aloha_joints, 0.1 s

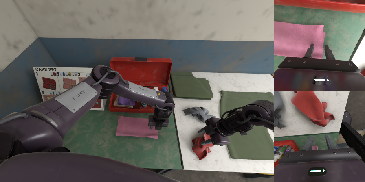R joints 81 62 -108 106 -60 2 27, 407 -239 132, -7 24 -97, -96 -26 0, 44. L joints 72 2 -117 68 -61 -7 -6, 435 -5 21, -1 4 -100, 26 -96 -4, 38. Torso joints 854. Base. Head 17 52. Camera 129 19 758, 59 18 -79, 30 -96 0
[1.264, 0.027, -2.034, 1.192, -1.067, -0.128, -0.099, 0.34, 1.420, 1.077, -1.877, 1.842, -1.048, 0.044, 0.464, 0.40, 0.854, 0.000, 0.000, 0.000, 0.300, 0.902]

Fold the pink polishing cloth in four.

[1.250, 0.019, -2.042, 1.171, -1.053, -0.130, -0.109, 0.34, 1.420, 1.077, -1.877, 1.842, -1.048, 0.044, 0.464, 0.40, 0.854, 0.000, 0.000, 0.000, 0.301, 0.902]
